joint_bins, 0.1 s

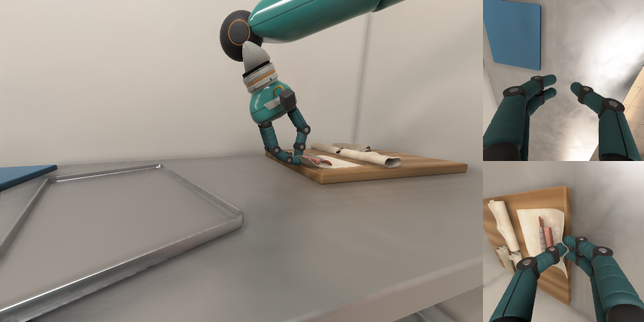R joints 128 60 -100 100 94 -99 -22, 511 -251 887, -4 -49 -87, 7 87 -49, 0, tips 0 -3 145, 12 8 147, -12 8 147. L joints 122 107 -78 120 104 -88 44, 442 367 982, 17 1 -99, -98 -6 -17, 21, tips 0 20 145, 12 -19 146, -12 -19 146. Torso joints 378. Base. Head -18 12. Camera 183 -28 955, 93 -30 -21, -31 -95 0

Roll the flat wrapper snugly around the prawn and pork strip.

128 132 129 130 128 130 127 1 128 128 128 128 128 128 128 128 128 128 128 128 128 128 128 128 43 128 128 128 128 128 128 128 128 128 128 128 128 128 128 128
